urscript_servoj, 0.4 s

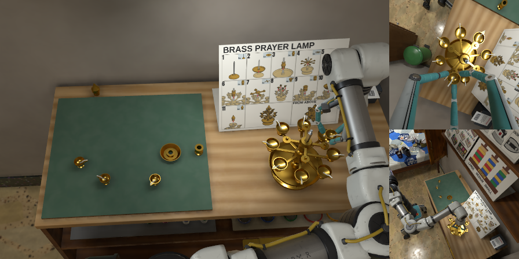R joints 80 82 -65 85 87 -103 9, 466 -668 237, 0 0 -100, 99 -11 0, 31, tips 0 -22 200, 19 11 200, -19 11 200. Torso joints 368. Base. Camera -124 -221 1183, 55 -6 -83, -7 -100 3
servoj([1.3967, 1.4277, -1.1363, 1.4903, 1.5119, -1.8030, 0.1585])
rq_move(209)
set_thumb([0.000, -0.022, 0.200])
set_index([0.019, 0.011, 0.200])
set_middle([-0.019, 0.011, 0.200])
set_torso([0.368])
set_base([0.000, 0.000, 0.0000])

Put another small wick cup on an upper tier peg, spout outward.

servoj([1.3453, 1.4417, -1.1563, 1.5045, 1.5172, -1.7321, 0.1614])
rq_move(211)
set_thumb([0.000, -0.021, 0.199])
set_index([0.018, 0.011, 0.200])
set_middle([-0.019, 0.011, 0.199])
set_base([0.000, 0.000, -0.0002])
